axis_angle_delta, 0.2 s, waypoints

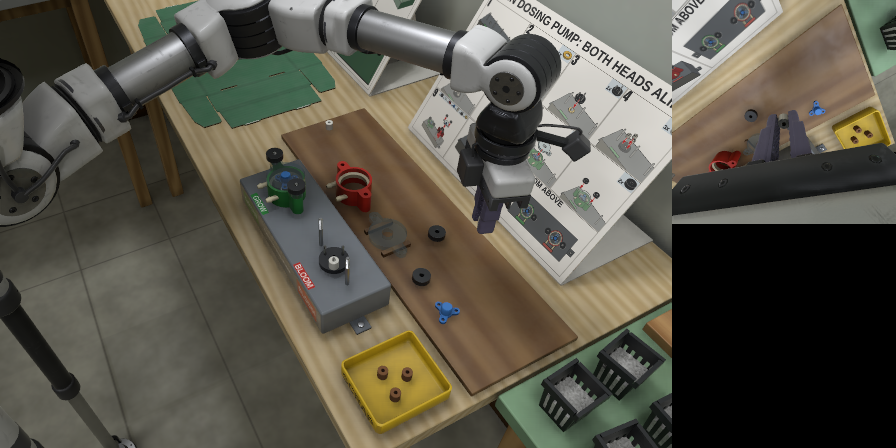R 775 -243 134, 1 0 -100, -35 -94 0, 13. Base. Camera 350 -630 706, 32 60 -73, 89 -46 0

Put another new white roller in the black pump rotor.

position: -4.6 2.4 0.5; rotation: 0.02 0.05 -1.00 10.0; gripper: 1.0
base: 0.0 0.0 0.0
